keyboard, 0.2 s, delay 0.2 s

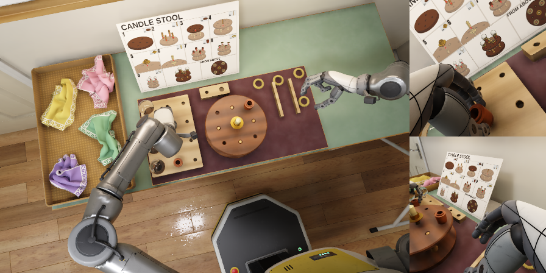R 366 885 290, -46 82 -35, -61 0 79, 48, tips 13 19 134, 25 83 136, 6 83 135, -11 44 71. L -128 1020 236, 0 100 0, 30 0 -95, 25, tips 15 -29 134, 25 -69 135, 7 -72 135, -11 -46 60. Base. Camera 1087, 0 98 18, 100 0 0

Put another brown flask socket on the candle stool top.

L> r19 x15 thumb -1 0 0
